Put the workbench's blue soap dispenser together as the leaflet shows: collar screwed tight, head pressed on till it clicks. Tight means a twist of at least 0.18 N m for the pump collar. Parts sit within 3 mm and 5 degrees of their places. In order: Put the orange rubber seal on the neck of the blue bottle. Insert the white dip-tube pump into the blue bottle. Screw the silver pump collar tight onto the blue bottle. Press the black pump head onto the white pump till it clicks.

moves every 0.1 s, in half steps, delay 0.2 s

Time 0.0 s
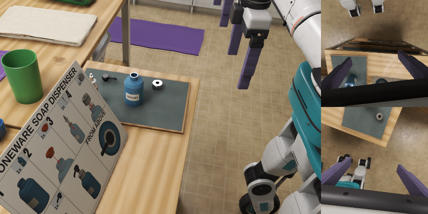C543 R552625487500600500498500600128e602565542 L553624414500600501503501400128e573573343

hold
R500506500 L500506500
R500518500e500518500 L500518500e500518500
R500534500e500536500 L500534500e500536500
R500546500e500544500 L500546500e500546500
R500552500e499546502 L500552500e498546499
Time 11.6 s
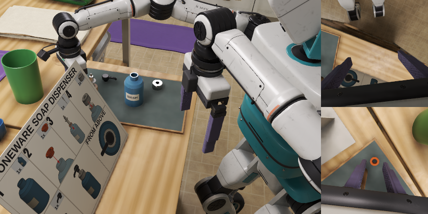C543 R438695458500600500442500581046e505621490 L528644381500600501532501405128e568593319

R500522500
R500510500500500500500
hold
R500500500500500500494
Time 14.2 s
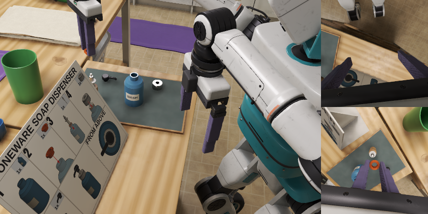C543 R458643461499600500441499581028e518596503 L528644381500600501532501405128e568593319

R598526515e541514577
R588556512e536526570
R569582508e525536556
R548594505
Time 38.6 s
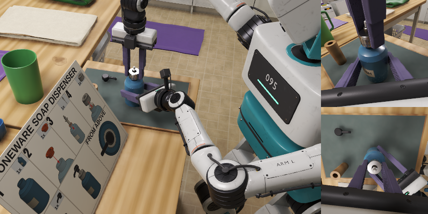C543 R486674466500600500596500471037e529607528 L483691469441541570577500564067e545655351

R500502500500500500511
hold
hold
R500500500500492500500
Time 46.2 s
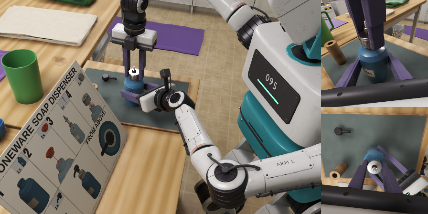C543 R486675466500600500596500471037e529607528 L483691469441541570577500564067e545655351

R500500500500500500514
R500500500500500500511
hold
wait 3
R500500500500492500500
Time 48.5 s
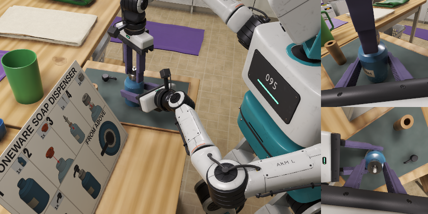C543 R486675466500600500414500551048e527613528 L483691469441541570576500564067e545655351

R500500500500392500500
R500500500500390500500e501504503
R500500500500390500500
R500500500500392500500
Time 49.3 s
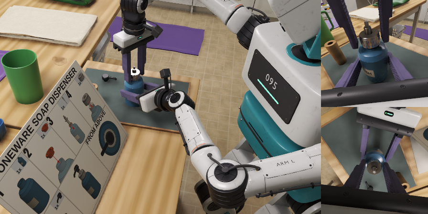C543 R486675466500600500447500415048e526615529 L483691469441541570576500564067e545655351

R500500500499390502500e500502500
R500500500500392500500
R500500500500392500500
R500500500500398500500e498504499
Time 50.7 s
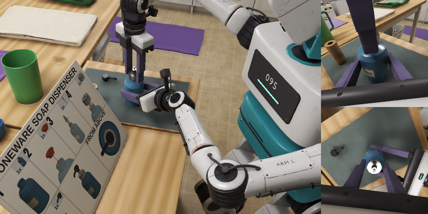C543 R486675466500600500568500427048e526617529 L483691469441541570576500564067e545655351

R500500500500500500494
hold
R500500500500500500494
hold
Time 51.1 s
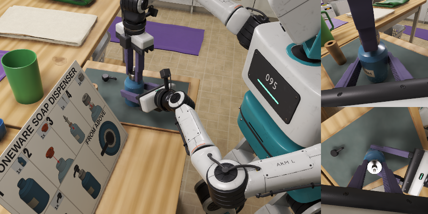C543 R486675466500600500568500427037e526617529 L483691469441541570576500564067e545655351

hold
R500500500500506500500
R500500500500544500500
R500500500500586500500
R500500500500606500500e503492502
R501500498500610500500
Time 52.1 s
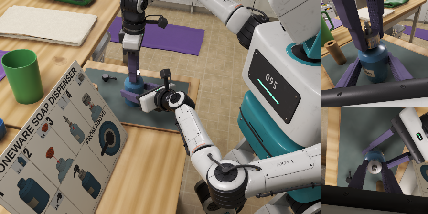C543 R486675466500600500461500408037e526616529 L483691469441541570577500564067e545655351

R501500498500610500500e505492503
R501500498499610502500
R501500498500608500500
R499500497500608500500e501492498
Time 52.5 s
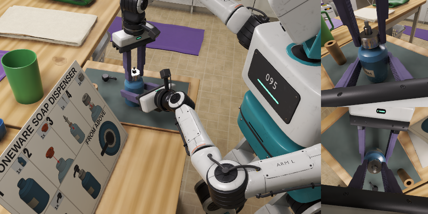C543 R486675466500600500406500466037e527614529 L483691469441540570577500564067e545655350

R499500497500610500500
R499500497499610502500
R498500499499608502500e503492499
R498500499500608500500
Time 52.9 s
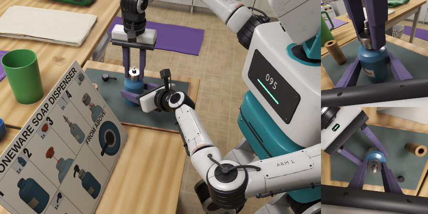C543 R486675466500600500411500546037e527614529 L483691469441540570576500564067e545655350

R498500499500610500500
R498500499500610500500e503492499
R498500499500608500500
R498500499500608500500
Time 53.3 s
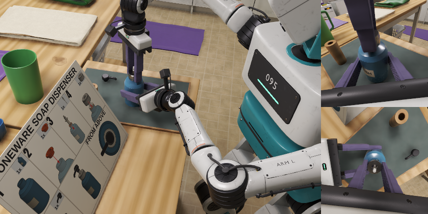C543 R486675466500600500463500593037e527612528 L483691469441541570576500564067e545655351

R500500500500610500500e503492499
R500500500500610500500
R500500500500608500500
R500500500500608500500e502490497
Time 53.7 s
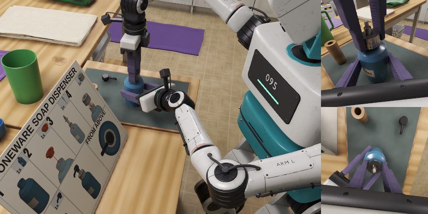C543 R486675466500600500542500591037e528610528 L483691469441541570576500564067e545655351

R500500500500610500500
R500500500500602500500
R500500500500564500500
R499500502500524500500
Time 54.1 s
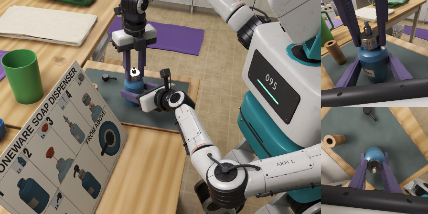C543 R486675466500600500595500532038e528609528 L483691469441541570577500564067e545655351

R500500500500506500504
hold
hold
hold
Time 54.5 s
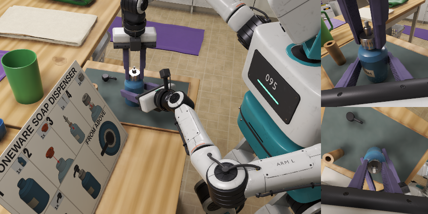C543 R486675466500600500599500514037e528609528 L483691469442541570577500564067e545654351

hold
hold
R500500500500500500514
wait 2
R500500500500502500500
hold
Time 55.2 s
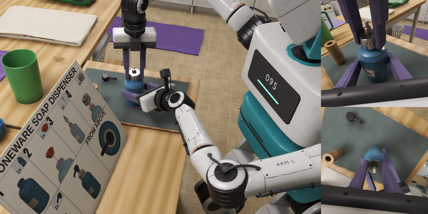C543 R486675466500600500599500514049e528609528 L483691469441541570577500564067e545655351

hold
R500490500
R500470500e504484498
R495456504500486500500
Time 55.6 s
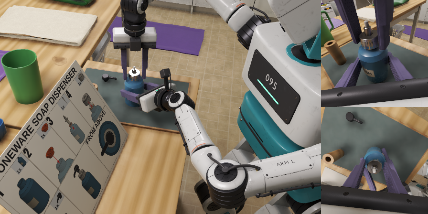C543 R486675466500600500599500513050e528609528 L483691469441541570577500564067e545655351

R489456510500462500500
R478476522500442500500
R466504534500432500500
R458526540500428500500
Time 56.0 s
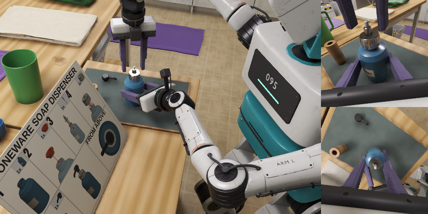C543 R483667469500600499590500544050e529607528 L483691469441541570576500564067e545655351

R457534542502424501500e498514503
R457536542502424501500
R458534540502424501500
R458538540500430500500
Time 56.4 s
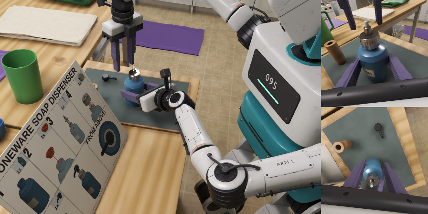C543 R474673477500600500559500581050e528611529 L483691469441541570576500564067e545655351

R458538540500436500500
R455544545501454503500
R450552550501478503500
R455550545e485508489
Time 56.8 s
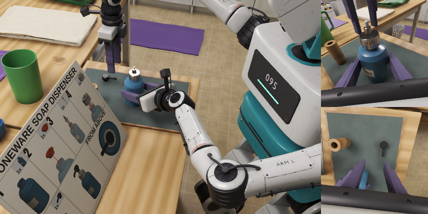C543 R465682486500600500517500599050e526616529 L483691469441541570576500564067e545655351

R467542532e489506491
R481526517
R492512507
hold
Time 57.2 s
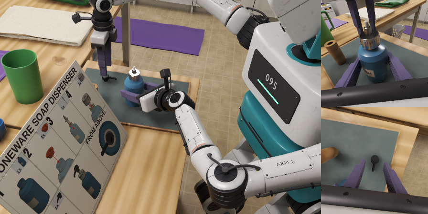C543 R458691493500600500514500599050e524618527 L483691469441541570577500564067e545655351

hold
hold
hold
R501518498
R502538497500502500500
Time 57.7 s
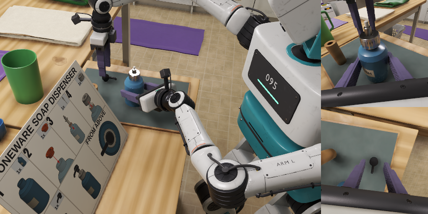C543 R457691493500600500515500599050e524618527 L483691469441541570577500564067e545655351

R501546498
R498540499500500500460
R500526500500500500460
R501510498500500500460
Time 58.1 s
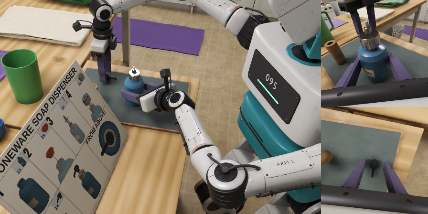C543 R457700493500600500515500599050e523621527 L483691469441541570577500564067e545655351

R500502500500500500462
hold
R500500500
hold
hold
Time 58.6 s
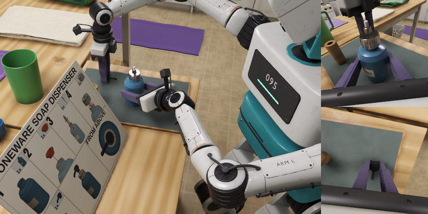C543 R457701493500600500515500599026e523621527 L483691469441541570577500564067e545655351

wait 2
R500480500500508500500
R504454498500520500500
R512430488500542500500e511474504
R522418478500560500500e512466503
R534414469501570498500
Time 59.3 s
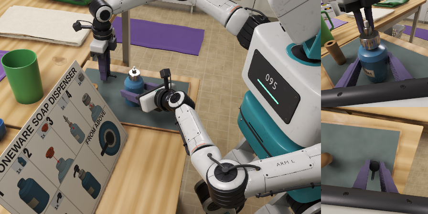C543 R458694492500600500526500596026e524618528 L483691469441541570577500564067e545655351

R541416461499572497500
R547420456498572499500
R551426453498572499500
R553430450499572497500e508464493
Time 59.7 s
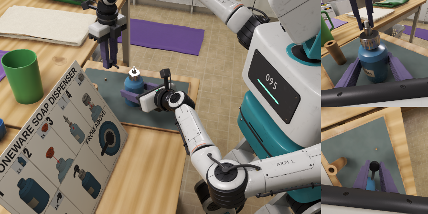C543 R465676485499600500571500571026e527612529 L483691469441541570577500564067e545655351

R556434447499572497500e509460489
R560444445501572498500e509464489
R558458444498568499500
R545484455498554499500
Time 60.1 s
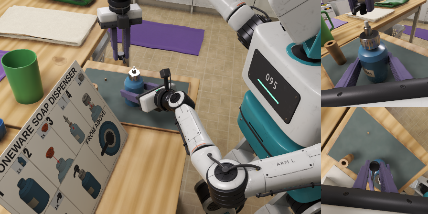C543 R477661474499600500597500524026e529605527 L483691469441541570577500564067e545655351

R530510473498538499500
R514514487498522499500
hold
hold
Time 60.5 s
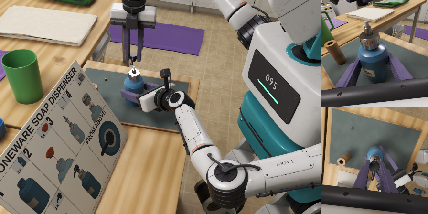C543 R486659466500600500599500488026e530603526 L483691469441541570576500564067e545655351

hold
R497512501
R497524501500502500500
R499526502
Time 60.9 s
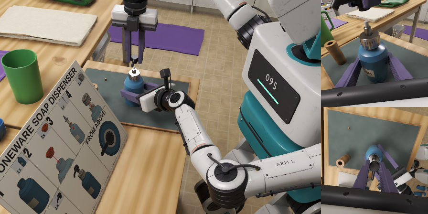C543 R486659466500600500599500487026e530603527 L483691469441541570576500564067e545655351

R500522500
R500518500
R500518500
R502522501
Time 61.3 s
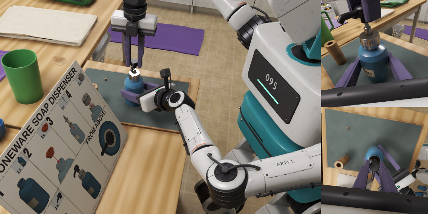C543 R486664466500600500599500486026e529605527 L483691469441541570576500564067e545655351

R502524501
hold
hold
R501510503
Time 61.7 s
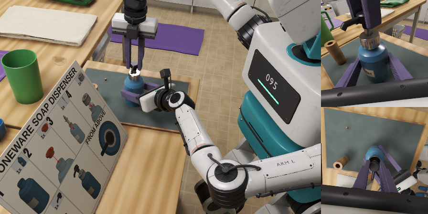C543 R486666466499600500599501486026e529606528 L483691469441541570576500564067e545655351

R501504503
R499498502
R500496500
R500494500
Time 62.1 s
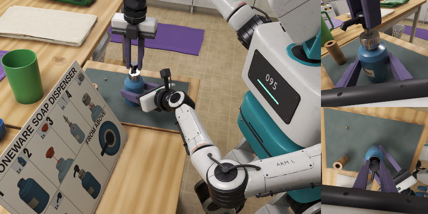C543 R486666466500600500599500486026e529606527 L483691469441541570577500564067e545655351

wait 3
R500498500
R500500500500500500530e501494498 L500502500500500500532
Re501494498
R500500500
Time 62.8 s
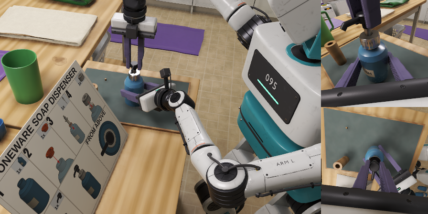C543 R486666466500600500599500486026e529605527 L483691469441541570577500564067e545655351

hold
hold
hold
R502496501 L502498497
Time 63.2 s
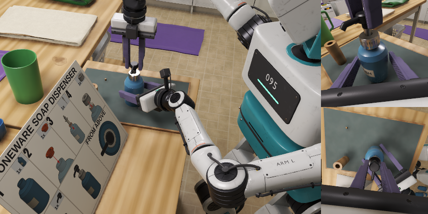C543 R486666466500600500599500486053e529605527 L483691469441541570577500564099e545655351

R502478501 L515490483
R500454500 L527480465
R501432498 L540470452e508486442
R501420498 L545462443e511476434
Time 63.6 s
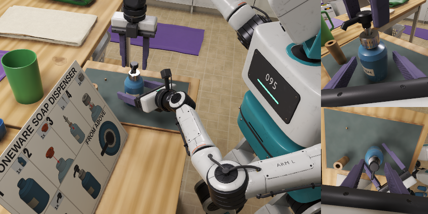C543 R486662466500600500599500486056e530603527 L485690467441541570576500564099e545655346

R500428500 L544450445e510466439
R500446500 L539440453e509458445
R499470502 L530444464e507458460
R500490500 L521454475e505464471
